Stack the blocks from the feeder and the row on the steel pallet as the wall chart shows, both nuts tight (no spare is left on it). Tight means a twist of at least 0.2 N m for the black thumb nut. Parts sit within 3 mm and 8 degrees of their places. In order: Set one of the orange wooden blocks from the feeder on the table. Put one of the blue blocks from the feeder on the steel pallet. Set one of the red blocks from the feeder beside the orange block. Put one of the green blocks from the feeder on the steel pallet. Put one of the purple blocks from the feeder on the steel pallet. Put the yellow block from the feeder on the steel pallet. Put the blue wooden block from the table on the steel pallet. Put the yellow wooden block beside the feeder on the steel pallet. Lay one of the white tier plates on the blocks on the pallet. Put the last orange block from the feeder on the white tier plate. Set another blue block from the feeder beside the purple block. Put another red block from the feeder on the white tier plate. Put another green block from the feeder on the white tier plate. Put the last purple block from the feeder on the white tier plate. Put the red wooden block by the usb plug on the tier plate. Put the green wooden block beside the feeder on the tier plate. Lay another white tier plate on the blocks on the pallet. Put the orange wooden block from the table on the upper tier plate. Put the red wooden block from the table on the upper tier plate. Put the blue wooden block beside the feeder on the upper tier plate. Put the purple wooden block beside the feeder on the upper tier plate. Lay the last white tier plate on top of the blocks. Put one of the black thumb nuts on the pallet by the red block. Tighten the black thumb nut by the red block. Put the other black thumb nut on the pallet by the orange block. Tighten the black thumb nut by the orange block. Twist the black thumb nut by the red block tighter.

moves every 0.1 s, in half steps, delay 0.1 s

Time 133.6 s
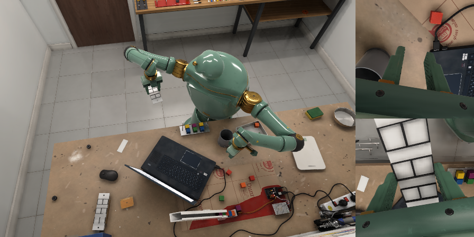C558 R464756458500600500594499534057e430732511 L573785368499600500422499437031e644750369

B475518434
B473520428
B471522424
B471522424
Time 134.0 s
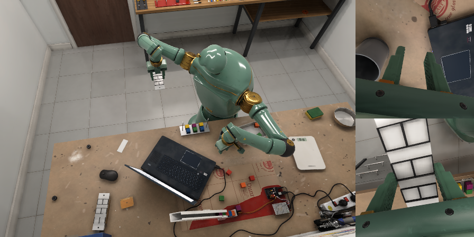C558 R471756485500600500599500515057e447732541 L560785374499600500411499454031e630750362

B473521428
R500500500 B475519433
B477517440
B481514450
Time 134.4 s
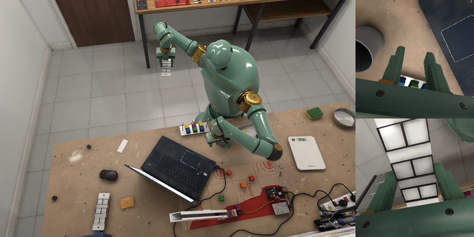C558 R484756510500600500600500494057e473732571 L548785384499600500404499473031e614750357

B486510462
B491506477
hold
hold
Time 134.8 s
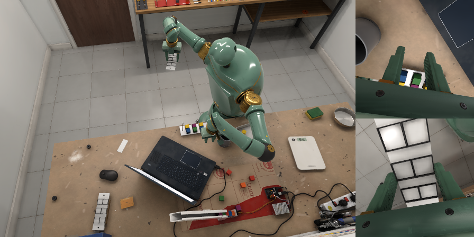C558 R492756521500600500599500485057e489732585 L543785389499600500401499483031e605750356

hold
hold
hold
R503504472500488500500 L511498478
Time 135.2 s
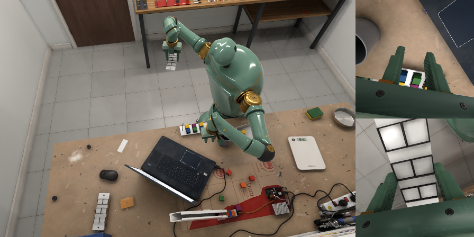C558 R492756521500600500599500485057e490732585 L543785389499600500402499483031e605750356

R503508444500474500500 L519498453
R505512418500462500500 L528500429
R507514405500454500500 L537500416
R510516398500450500500 L543498405
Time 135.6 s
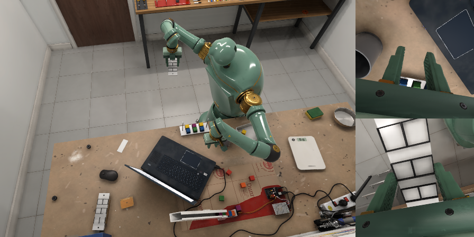C558 R492758508500600501600500506057e484731576 L548785378499600500402499483031e612752356

R517516394497450501500 L544500401
R526514394497450501500 L545500400
R535514397498448499500 L547500401
R545512400498448499500 L545500400
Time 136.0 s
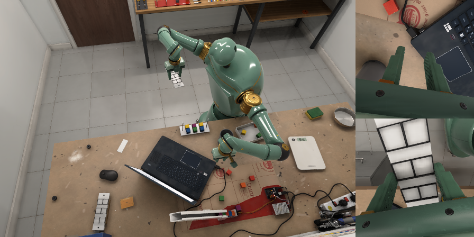C558 R496761486500600501591500541057e478728554 L557785357499600501402499483031e625754358

R551512402498448499500 L543500399
R551510402497448501500 L542500398
R550512404497450501500 L541498400
R547512405498450499500 L539500408
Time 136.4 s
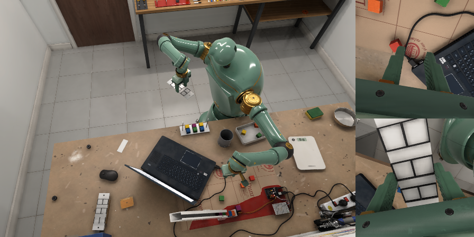C558 R506764465499600501569500572057e478727532 L566786335499600501402499483031e630755360

R546512407500448500500 L535500417
R547512405497448501500 L529500432
R548512403497450501500 L524498452
R548514403497450501500 L512498475
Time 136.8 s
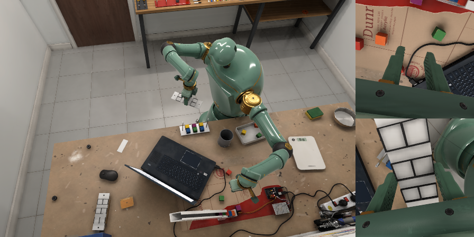C558 R516767445500600501538499593057e485725511 L574786319499600501402499483031e629755360

R548518403497450501500
R546530407498448499500 L500498500
R542542416498450499500
R531554437497460501500
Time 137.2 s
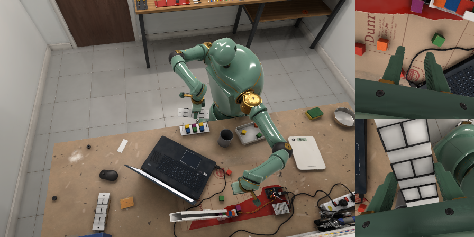C558 R526773425500600501502499600057e498726493 L575786317499600500402499483031e628755360

R520560461497472501500
R507554481497486501500
R501540494
R500522500
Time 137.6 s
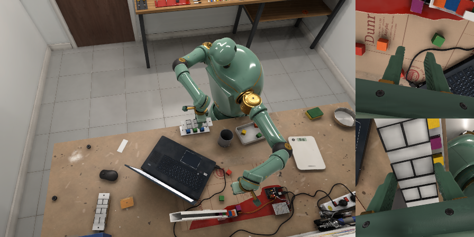C558 R529784417499600500485500599057e503733484 L575786317499600500402499483031e628755360

hold
R501498503500500500500
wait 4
L499498502
hold
